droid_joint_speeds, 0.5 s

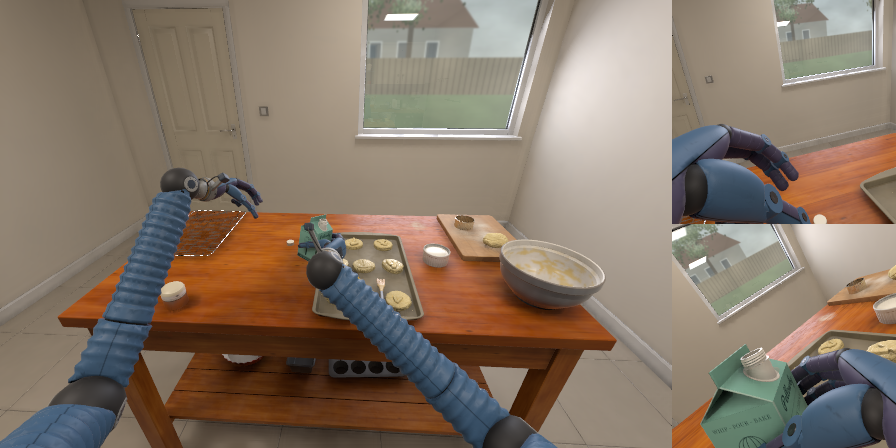R joints 46 9 -48 101 -16 -74 133, 852 114 134, 74 61 -30, 62 -78 -7, 74, tips 14 -2 144, 23 87 143, 6 86 143, -11 88 138. L joints 50 27 -8 90 49 -71 30, 917 308 217, 29 -59 -75, -95 -12 -27, 52, tips 14 -8 144, 24 -75 142, 6 -75 142, -9 -32 71. Torso joints 351. Camera 110 9 567, 89 5 -45, 5 -100 0

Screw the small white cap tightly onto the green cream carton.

[0.01, -0.07, -0.24, -0.10, -0.16, 0.24, -0.05, 0.50, 0.000, 0.000, 0.000, 0.000, 0.000, 0.000, 0.000, 0.000, 0.000, 0.000, 0.000, 0.000, 0.30, -0.13, -0.28, -0.57, 0.02, -0.08, -0.70, 0.55, 0.000, 0.000, 0.000, 0.000, 0.000, 0.000, 0.000, 0.000, 0.000, 0.000, 0.000, 0.000, -0.001]
